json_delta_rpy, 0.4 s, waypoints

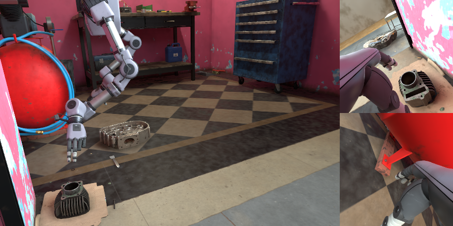R 77 -306 196, -1 -37 -93, 99 -16 5, 96, tips 15 -12 123, 26 105 124, 5 106 125, -16 106 122, -40 102 103. L 237 489 201, 17 14 -97, 7 -99 -13, 96, tips 15 12 123, 26 -106 124, 5 -106 125, -11 -40 66, -27 -38 59. Base. Camera 131 1546 703, -30 -90 -32, -94 33 -4

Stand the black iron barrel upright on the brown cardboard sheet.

{"right": {"position": {"x": -0.2, "y": -0.4, "z": 0.4}, "thumb": {"thumb_x": 0.0, "thumb_y": 0.1, "thumb_z": 0.0}, "index": {"index_x": 0.0, "index_y": -0.1, "index_z": 0.0}, "middle": {"middle_x": 0.0, "middle_y": -0.1, "middle_z": 0.0}, "ring": {"ring_x": 0.0, "ring_y": -0.1, "ring_z": 0.0}}, "left": {"position": {"x": -21.5, "y": -53.2, "z": 22.6}, "rotation": {"roll": 0.1, "pitch": 0.0, "yaw": 0.0}, "thumb": {"thumb_x": 0.1, "thumb_y": 0.1, "thumb_z": 0.0}, "index": {"index_x": 0.4, "index_y": 0.0, "index_z": 0.3}, "middle": {"middle_x": 0.0, "middle_y": -0.1, "middle_z": -0.2}, "ring": {"ring_x": -0.2, "ring_y": -0.3, "ring_z": -0.1}, "little": {"little_x": -0.1, "little_y": 0.0, "little_z": 0.1}}}
